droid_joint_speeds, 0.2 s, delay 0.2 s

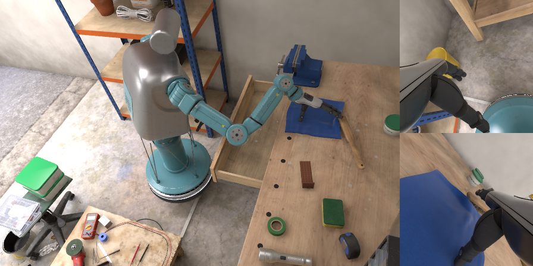R joints 61 57 -15 95 21 -97 43, 597 -555 900, 6 -21 -98, 69 -70 19, 96, tips -2 -8 121, 27 144 97, 4 155 101. L joints 21 6 -79 106 -16 -96 77, 244 -47 536, -29 0 -96, -96 0 29, 96, tips 15 12 123, 21 -106 124, 4 -106 125. Torso joints 137. Camera -52 -1260 1960, 13 64 -76, 90 -39 -17

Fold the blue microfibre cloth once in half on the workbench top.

[0.23, -0.01, -0.01, 0.02, 0.01, -0.16, -0.09, 0.19, 0.002, 0.055, -0.001, -0.026, -0.250, 0.112, 0.000, -0.261, 0.083, 0.00, 0.01, 0.00, 0.01, -0.01, 0.00, 0.00, 0.00, 0.000, 0.000, 0.000, 0.000, 0.000, 0.000, 0.000, 0.000, 0.000, 0.001]
